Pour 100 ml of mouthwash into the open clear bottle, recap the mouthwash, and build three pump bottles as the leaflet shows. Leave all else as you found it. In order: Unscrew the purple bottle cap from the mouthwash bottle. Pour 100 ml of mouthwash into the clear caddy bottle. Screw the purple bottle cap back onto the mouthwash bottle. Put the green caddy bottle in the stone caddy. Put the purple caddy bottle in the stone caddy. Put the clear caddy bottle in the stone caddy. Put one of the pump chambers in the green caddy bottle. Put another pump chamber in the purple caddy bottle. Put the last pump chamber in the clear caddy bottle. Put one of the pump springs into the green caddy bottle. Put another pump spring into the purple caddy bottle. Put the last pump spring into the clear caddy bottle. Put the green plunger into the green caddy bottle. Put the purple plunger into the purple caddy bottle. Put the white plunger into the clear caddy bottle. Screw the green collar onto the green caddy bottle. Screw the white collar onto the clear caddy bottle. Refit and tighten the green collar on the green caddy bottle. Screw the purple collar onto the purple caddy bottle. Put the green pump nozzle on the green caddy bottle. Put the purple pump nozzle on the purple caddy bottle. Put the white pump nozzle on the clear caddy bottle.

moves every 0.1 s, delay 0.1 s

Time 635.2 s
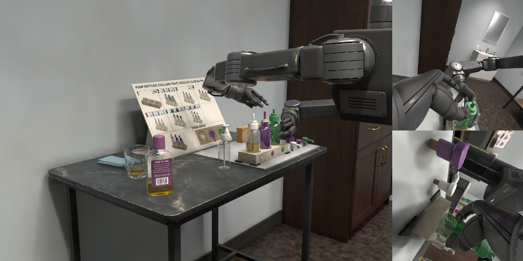C512 R572578616417531454548500412042t512511605i518566605m506566605r492534552l483533547e665551632 L561550621575553460453500412028t513488605i513433606m505464562r492466556l483467550e533515547

Rt503532491i500481497m499483496r500500498l500500498
Rt502523495i499486498m498487497r500500498
R500498499t501514498i499490499m499491498r500500498l500501498 L502501497
R500495499t501511499i499492499m500493499r500501498 L506505495
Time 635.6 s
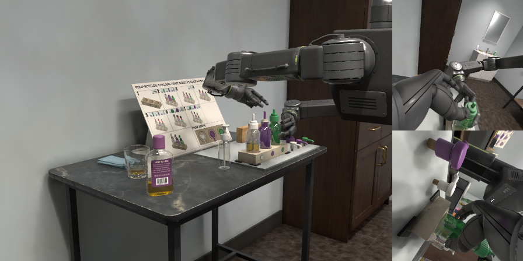C512 R572578616417531454548500412043t512510604i520566606m505566606r492533550l482534544e665551632 L561550621575553460453500412028t513488605i513433606m505464563r492466556l483467550e533515547

R500492499t500509499i499494499m500495499 L510508492e493510494
R500489499t500511499r500501499l500501499 L514510491e492514491
R500488499t501522497i499490498m499491498r500501500l500501500 L513508491e492514490
R500488499t503537490i499481496m499483495l500500501 L509505493500500500500
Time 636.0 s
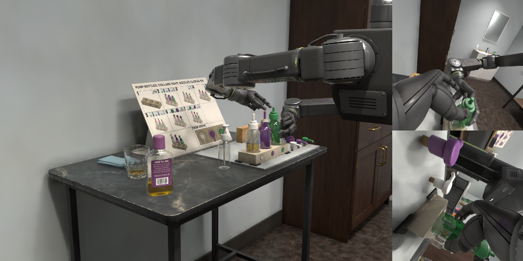C512 R572576616417531454548500412044t512509604i520565605m505566606r492535548l482535543e666549633 L564553619575553460453500412028t513488605i513433606m505464563r492466556l483467550e531518544

R500491498t506552476i498472491m499474489
R500494498t506554474i497470490m499473488r500501499
Rt506551476i497471490m499474489l500500499
R500498499t505546481i497474492m500476491l500501499
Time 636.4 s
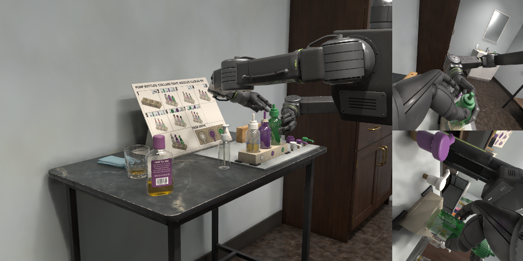C512 R572574616417531454548500412042t512511605i519565605m503565605r492536548l482534544e666549633 L566554618575553460453500412028t513488605i513433606m505464563r492466556l483467550e530519543

Rt503539487i499478495m501480494r500501499
Rt502531492i498483496m501484495l500501499
Rt501522496i499487498m500489497r499501499
Rt500515498i499491499m500492498
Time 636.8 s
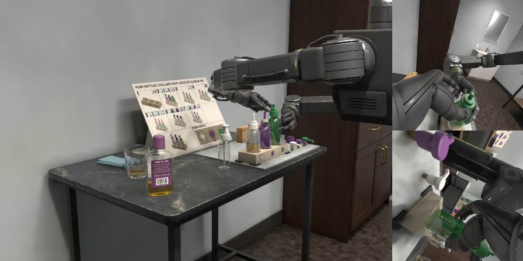C512 R572573616417531454548500412043t512510605i520565606m506566606r492537547l481536543e666549633 L566554618575553460453500412028t513488605i513433606m505464563r492466556l483467550e530519543

Rt500512499i499492499m500494499 L500499498
Rt500510499i499494499m500495499 L499499497
Rt500512499i499493499r500499501l501499501
Rt501523496i499488498m500490497r500499502l501499502
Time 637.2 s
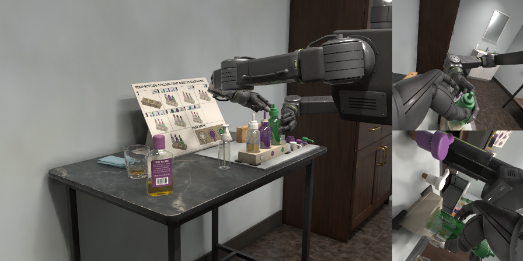C512 R572573616417531454548500412044t512509605i520565606m506566606r491536547l481536543e666549633 L565554618575553460453500412028t513488605i513433606m505464563r492466556l483467550e529519543

Rt503539488i498480495m499482494
Rt506554474i497471490m499473488
Ri497470490r500500499l500500499
Rt506550478i498472491m498475490
